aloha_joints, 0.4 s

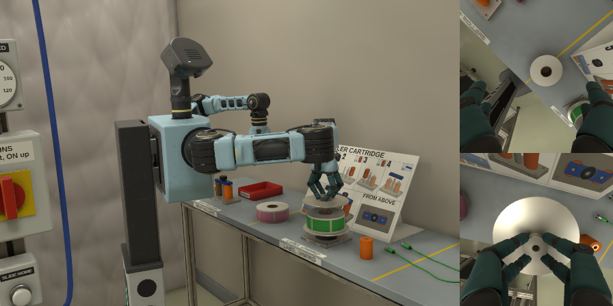R joints 93 28 -92 91 -87 89 -57, 494 -82 155, 1 1 -100, 50 -86 0, 19, tips 19 -18 129, 19 16 129, -19 14 129, -19 -16 129. L joints 117 63 -103 123 -74 93 33, 388 220 231, 0 0 -100, 90 -44 0, 112, tips 19 79 123, 19 -79 123, -19 -79 123, -19 79 123. Torso joints 757. Base. Camera -214 -1376 583, 28 94 -18, 95 -30 -5
[2.043, 1.097, -1.792, 2.149, -1.283, 1.621, 0.582, 1.00, 0.019, 0.079, 0.123, 0.019, -0.079, 0.123, -0.019, -0.079, 0.123, -0.019, 0.079, 0.123, 1.630, 0.495, -1.612, 1.591, -1.526, 1.546, -1.003, 0.17, 0.019, -0.018, 0.129, 0.019, 0.016, 0.129, -0.019, 0.014, 0.129, -0.019, -0.016, 0.129, 0.757, 0.000, 0.000, 0.000]

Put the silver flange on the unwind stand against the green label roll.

[2.043, 1.098, -1.792, 2.149, -1.283, 1.621, 0.582, 1.00, 0.019, 0.080, 0.123, 0.019, -0.080, 0.122, -0.019, -0.080, 0.122, -0.019, 0.080, 0.122, 1.623, 0.494, -1.616, 1.588, -1.532, 1.538, -1.004, 0.03, 0.017, -0.004, 0.124, 0.022, -0.011, 0.114, -0.016, -0.005, 0.120, -0.016, 0.008, 0.116, 0.757, 0.000, 0.000, 0.000]
